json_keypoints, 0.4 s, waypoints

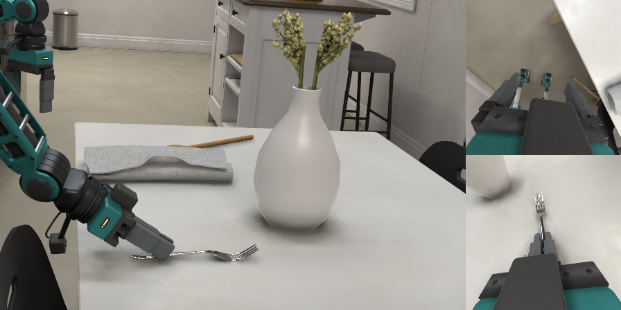R 180 -665 764, 61 -58 -54, -69 -72 0, 9. L 472 -25 829, 0 0 -100, 0 -100 0, 94. Camera -680 -1353 1232, 80 53 -27, 57 -81 8
{"right": {"points": [106.7, -594.9, 828.1, 189.9, -654.6, 763.8, 169.8, -675.5, 763.8]}, "left": {"points": [471.9, -25.0, 949.3, 472.0, -82.0, 829.2, 471.7, 32.0, 829.3]}}

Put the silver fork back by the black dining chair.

{"right": {"points": [107.1, -594.5, 827.7, 197.4, -646.7, 763.6, 163.5, -682.1, 763.4]}, "left": {"points": [472.3, -24.6, 949.0, 472.4, -81.6, 829.0, 472.1, 32.4, 829.0]}}
